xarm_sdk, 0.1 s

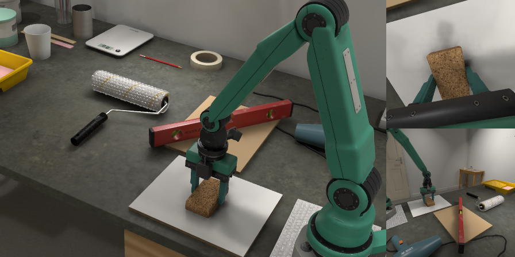R 248 205 33, 0 0 -100, -72 -70 0, 61. Camera -661 573 891, 78 -27 -57, -29 -95 5
arm.set_servo_cartesian([248.2, 204.6, 32.5, -179.9, 0.0, -45.9])
arm.set_gripper_position(472)

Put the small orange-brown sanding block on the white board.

arm.set_gripper_position(742)
